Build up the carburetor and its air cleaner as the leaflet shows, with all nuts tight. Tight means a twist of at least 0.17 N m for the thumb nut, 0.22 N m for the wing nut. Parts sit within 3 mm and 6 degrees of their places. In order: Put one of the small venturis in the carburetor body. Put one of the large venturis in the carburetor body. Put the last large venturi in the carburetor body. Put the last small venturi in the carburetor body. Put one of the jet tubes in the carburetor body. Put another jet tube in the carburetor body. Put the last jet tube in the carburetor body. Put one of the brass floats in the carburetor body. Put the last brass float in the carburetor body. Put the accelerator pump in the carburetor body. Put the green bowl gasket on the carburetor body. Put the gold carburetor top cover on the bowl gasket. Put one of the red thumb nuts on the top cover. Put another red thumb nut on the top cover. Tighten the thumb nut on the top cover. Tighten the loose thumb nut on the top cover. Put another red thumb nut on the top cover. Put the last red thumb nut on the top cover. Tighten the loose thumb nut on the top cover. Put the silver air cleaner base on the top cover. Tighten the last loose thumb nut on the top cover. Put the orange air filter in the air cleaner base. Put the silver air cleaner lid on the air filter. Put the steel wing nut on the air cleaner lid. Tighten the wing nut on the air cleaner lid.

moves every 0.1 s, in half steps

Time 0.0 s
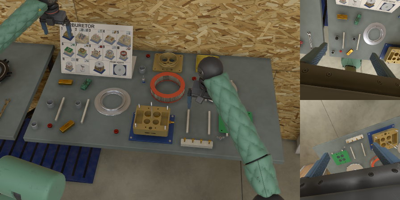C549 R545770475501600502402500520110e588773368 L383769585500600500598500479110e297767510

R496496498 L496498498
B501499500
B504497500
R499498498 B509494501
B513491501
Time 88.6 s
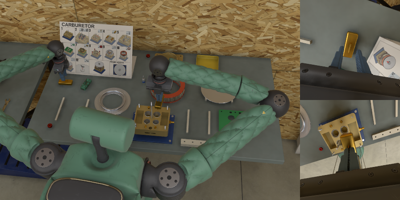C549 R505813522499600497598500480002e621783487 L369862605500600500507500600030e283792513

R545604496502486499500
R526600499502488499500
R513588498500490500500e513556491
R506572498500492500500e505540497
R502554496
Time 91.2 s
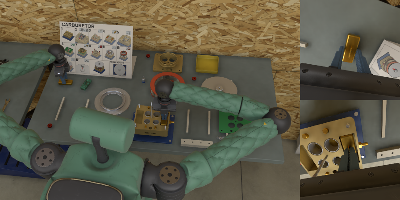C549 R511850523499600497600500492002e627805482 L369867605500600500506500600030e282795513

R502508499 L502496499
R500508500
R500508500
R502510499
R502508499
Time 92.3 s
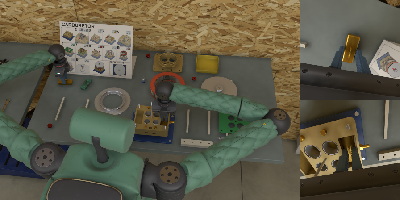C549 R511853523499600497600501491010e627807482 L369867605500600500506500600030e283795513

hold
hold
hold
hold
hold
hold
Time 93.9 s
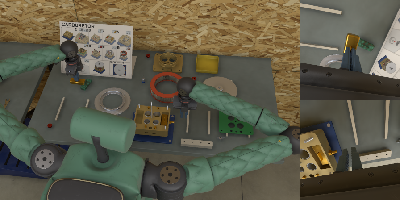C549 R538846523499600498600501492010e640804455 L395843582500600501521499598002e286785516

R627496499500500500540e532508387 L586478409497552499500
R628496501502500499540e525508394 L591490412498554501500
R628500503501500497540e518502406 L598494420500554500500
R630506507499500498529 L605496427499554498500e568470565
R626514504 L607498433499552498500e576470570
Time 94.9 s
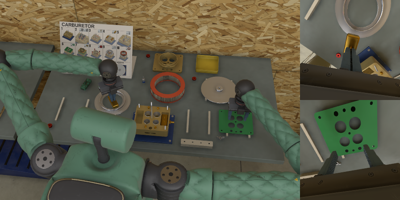C549 R604854524499600497600501492066e647807407 L447840543500600501592500539002e322771545

R579534500 L607498440499552498500e623484564
R555532499 L605498441499550498500e624488559
R529528500 L590502451499544498500e612498548
R510522501 L575506461499536498500e596504539
R500512500 L553508471499528498500e572508529
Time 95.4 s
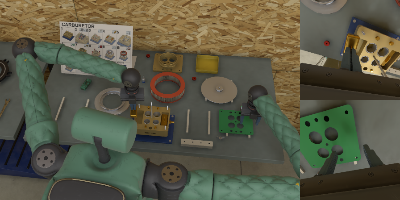C549 R617863524499600497600501492066e647808403 L472841529500600500600500499002e351767558

L534506479501518497500
L517510486502510499500
L505512489
L499508496500500500500
L499502498
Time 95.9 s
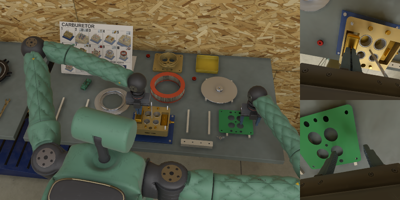C549 R617864524500600498600500492066e647808403 L477844526500600501599500490002e358769561

hold
hold
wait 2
R496496498 L496498498
R493496500 L493498497
hold
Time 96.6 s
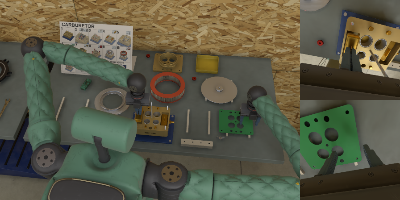C549 R617864525499600498600500492066e647808403 L477844526500600500599500490002e358769561

hold
L497498499
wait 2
L500502500
L502508499
L502510499
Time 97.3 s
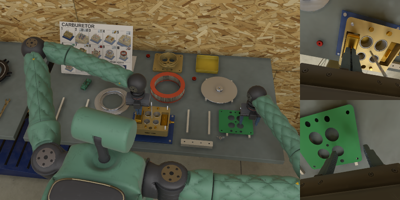C549 R617864525500600498600500492066e647808403 L477846526500600500599500490002e358769561

L499508498
L496508498
L496508498
L498508497
L499508498
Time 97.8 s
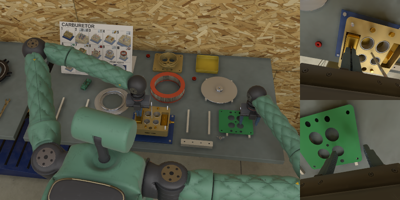C549 R617864525500600498600500492066e647808403 L477848526500600500599500490002e358771561

L497508499
L497508499
L497508499
L497510499
L497510499
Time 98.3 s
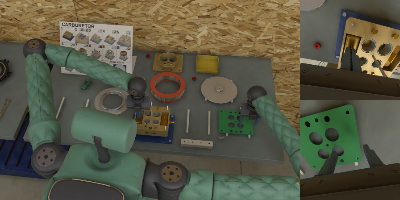C549 R617864525500600498600500492066e647808403 L477851526500600500599500490002e359773562

L497510499
L499508498
L498508497
L498508497e505506504
L499506498500500500514e507504503
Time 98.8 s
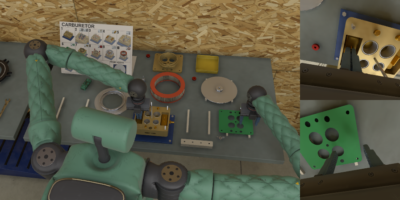C549 R617864525500600498600500492066e647808403 L477854526500600500599500490002e359775563

L499502498500500500508e507504503
hold
hold
hold
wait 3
L498484501
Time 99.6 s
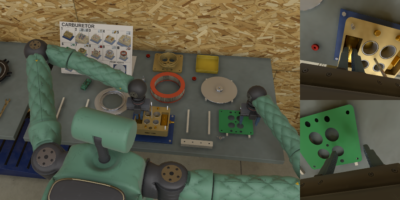C549 R617864525500600498600500492066e647808403 L477854526500600500599500490009e359774562

L498472504
L497468509
L495472521
L491468544
L489462570e473496492
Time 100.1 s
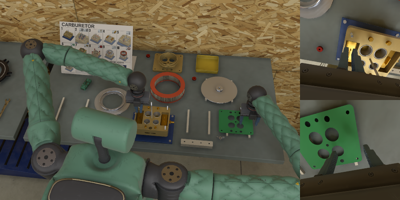C549 R617864525499600498600500492066e647808403 L476847534500600500599500490009e356772561

L492462595e476498492
L497466613500498500500e486504497
R499496498 L498480619500486500500e494510502
L501492623500472500519e503510505
L502508621502454499500e516514509
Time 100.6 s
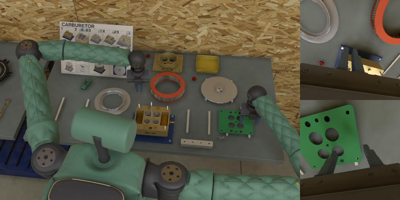C549 R617864525500600498600500492066e647808403 L477841560500600499600500499009e351772559

L506518619503440501500e523518513
L507526621503432501500e534516515
L508528620502436499500e540516516
L507532611502452499500e542528520
L507536596503472501500e542532520
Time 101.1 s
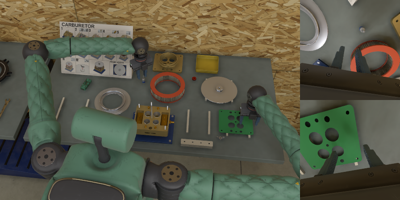C549 R617864525500600498600500492066e647808403 L480849594500600499586500551028e357776562

L505536579503488501500e538530518
L502530561
L501526533
L502520513502500499500
L499510503
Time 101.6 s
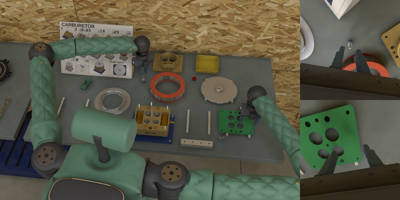C549 R617864525500600498600500492066e647808403 L481857606500600500584500554028e362781565

hold
hold
hold
L499500498
L497504499
L497508499
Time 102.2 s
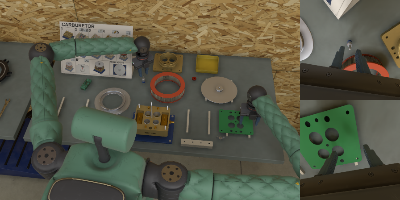C549 R617864525499600498600500492066e647808403 L481858606500600501584499554028e362782565

L497508499
L497508499
L497508499
L497510499
L497510499
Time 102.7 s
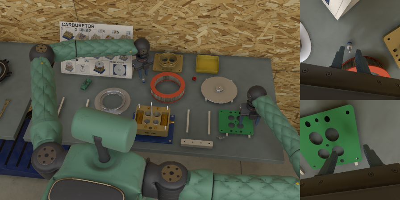C549 R617864525500600498600500492066e647808403 L481861606500600500584499554028e362783565

L497510499
L497508499
L497508499
L497508499
hold
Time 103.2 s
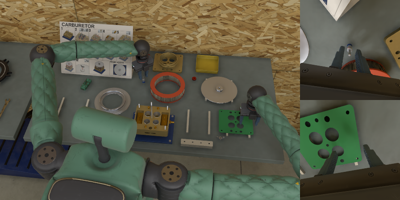C549 R617864525500600498600500492066e647808403 L481864606500600501584499554028e362785566

L499500498
L499498498500500500472
hold
hold
hold
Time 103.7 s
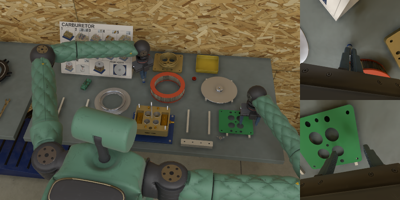C549 R617864525500600498600500492066e647808403 L481864606500600500584500554005e362785566

hold
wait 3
L500480493
L503460486
L508438461500498500500
L511430434500496500500e506462494
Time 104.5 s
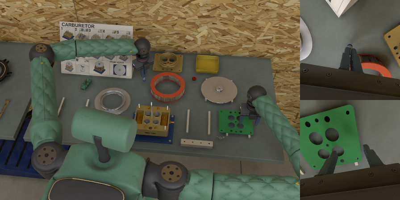C549 R617864525500600497600500492066e647808403 L482858603500600500584500554004e362782565

L511426408500490500500e501454490
L507426392500482500500e497454488
L502436385498476501500e494460487
L500446382497474499500e497462488
L496452380497476499500e497464488
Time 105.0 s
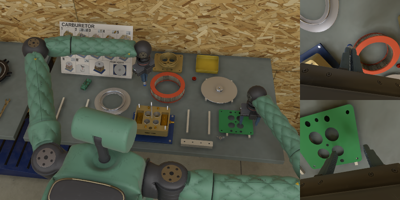C549 R617864525499600498600500492066e647808403 L483841576500600501574499567004e358769561

L492456380500476500500e494464487
L486462379500476500500e498466487
L488466375497476499500e501464487
L496474372497476499500e513466491
L505484371498476501500e532468498
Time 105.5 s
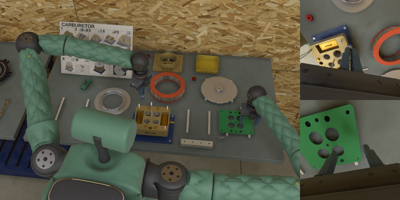C549 R617864525500600498600500492066e647808403 L481832545500600501558499581004e356758556

L519500374498476501500e553470503
L529514379497476499500e572476507
L536524392499478498500e582484510
L537528405499482498500e584488511
L530526429499486498500
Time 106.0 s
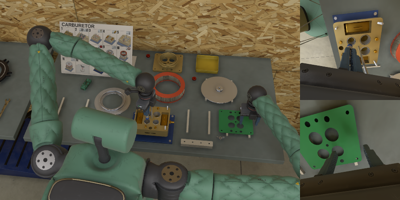C549 R617864525499600497600500492066e647808403 L489836516500600501541499591004e373750556

L520522451500490500500
L508518473500494500500
L502518489
L498510497499498498500
hold
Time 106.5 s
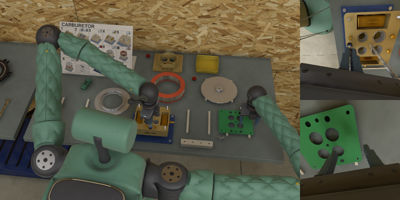C549 R617864525500600497600500492066e647808403 L492841509500600500536500593004e380750557

hold
hold
L499500498
L497504499
L494506499
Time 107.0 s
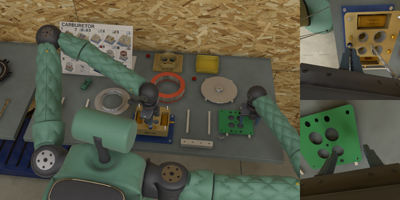C549 R617864525499600498600500492066e647808403 L492842509500600500536500593004e380750558

L494506499
L496506498
L498508497
L498508497
L498512497
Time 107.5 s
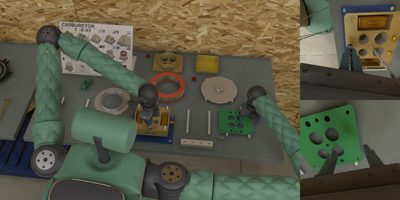C549 R617864525500600498600500492066e647808403 L492844509500600501536499593004e380751558

L498514497
L499510498
L499508498
L499508498
L499508498
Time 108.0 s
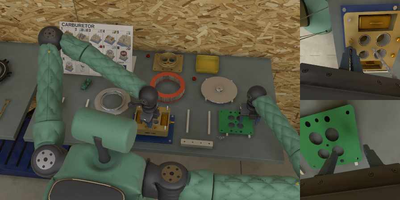C549 R617864525500600498600500492066e647808403 L492847509500600500536500593004e382753559

L499510498
L499510498e512506504
L498510497
L498506497500500500514
L498502497500500500509
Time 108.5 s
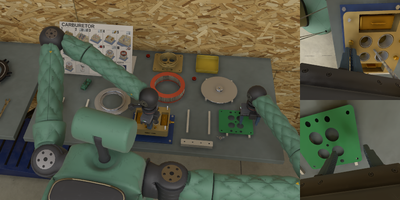C549 R617864525500600498600500492066e647808403 L492850509500600501535500594006e383754559

hold
hold
L497498499
hold
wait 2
R499500498
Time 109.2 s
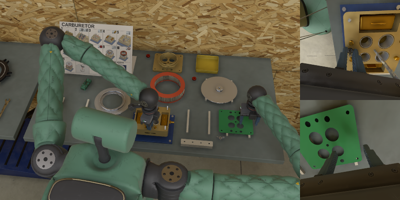C549 R617864525500600498600500492066e647808403 L492850509500600500535500593013e383754560

R498504497
R499508496
R499508496
R501508497502502499500
R501508497
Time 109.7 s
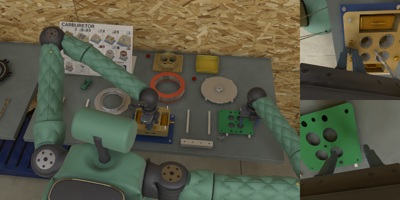C549 R617866524500600498600500491066e647808403 L492850509500600500535500593013e383754560

R498508497
R498508497
R499508498
R500508500
R497506499
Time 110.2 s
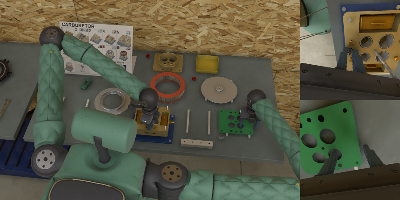C549 R617869524500600498600500491066e647809402 L492850509500600500535500593013e383754560

R497504499
hold
hold
R499496498500500500460
R499496498500500500460
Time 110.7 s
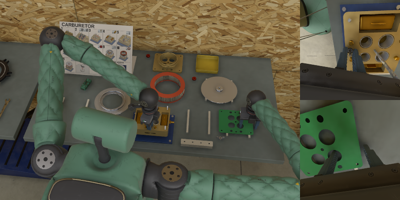C549 R617871524500600498600500491060e647809402 L492850509500600500535500593013e383754560

R499496498500500500460
R497496499500500500490
R497496499500500500490
R497496499500500500490
hold
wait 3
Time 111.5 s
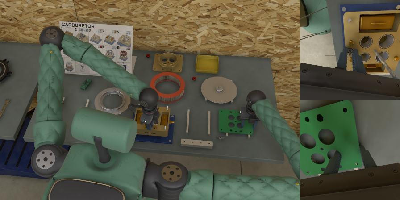C549 R617871524500600498600500491048e647809403 L492850509500600500535500593013e383754560

R496476498 L499478498
R489454495 L496460501500498500500
R462430494 L488450515500486500500
R431420491 L477452534500472500500
R404418490 L465456570500456500500e437484482
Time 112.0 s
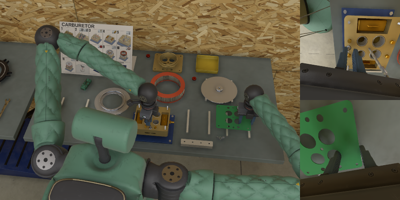C549 R611859523500600498600500491048e647808404 L490843511499600501527500596013e378750557

R388422491 L461458613500442500500e420490482
R381432491 L465480623497438499500e436504488
R380434487 L480492627500438500500e461510495
R381432484e496482570 L495498629500436500500e487512502
R383428484 L505502629501436502540e503512508
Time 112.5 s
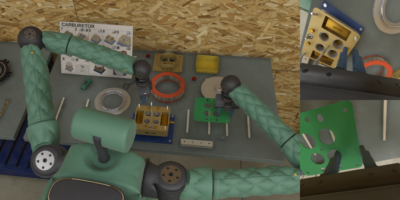C549 R584842521500600498600499491048e647805417 L484837540500600500479500598013e361749554

R383426484 L511508628503436501540e521514513
R383426484 L517514629503436501540e533516516
R384426489 L522514630502438499532e546516518
R385432493 L526514627502438499500e554518519
R378440491500498500500 L530518627503436501500e564524524
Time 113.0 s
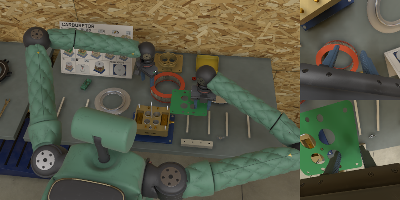C549 R551823518500600498600500491048e643797441 L489841578500600499425500566055e368752556

R371452488 L535524624503436501500e573528526
R368468487 L535526624503438501500e580532526
R368480487 L534524626503440501500e583538526
R377488486 L531524629502450499500e586546527
R397498487 L525526623502466499500
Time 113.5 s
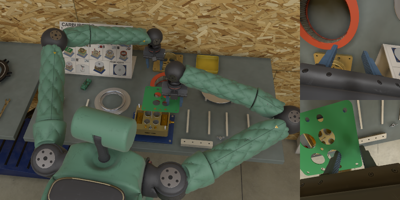C549 R522815516501600498600499492048e631786472 L497847609499600499402499522062e385759562

R420502489 L518528616503482501500
R441504491 L513528609
R468508495 L507530589
R485512496 L505532564
R493508497 L503530537
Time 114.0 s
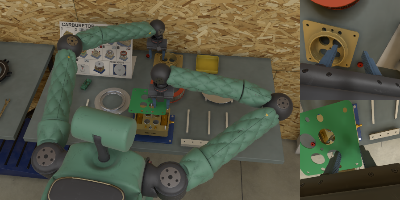C549 R507817515500600498600499491048e623784484 L500855637499600498401499510062e399772566

L503524515
L499512503502500499500
hold
hold
L501498497
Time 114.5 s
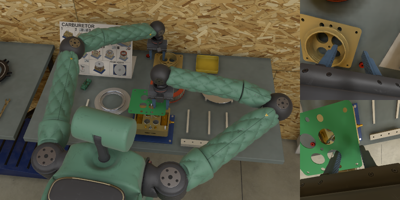C549 R506818515500600498600500492048e623784485 L501859641499600499401500510062e400774567

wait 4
L499496498
hold
hold
hold
R499496498
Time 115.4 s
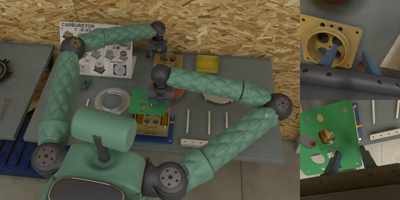C549 R507819515500600498600500492048e623784485 L501860641499600499401500510062e400775567

R503496501
R505498504 L498496497
R508500504500498500500
R508500504e508508490
R505500504
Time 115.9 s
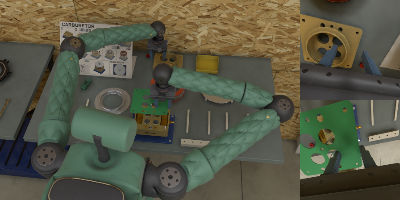C549 R509819516500600498600500492048e625785483 L501860641499600499401499510062e400775567

R504500502
R506500501
R506502501
R501506502
R497508499
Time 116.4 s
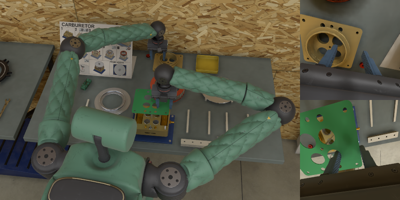C549 R510820517500600498600500492048e626786481 L501859641499600499401500510062e400775567

R496506498
R496504498
R496506498
R496506498
hold
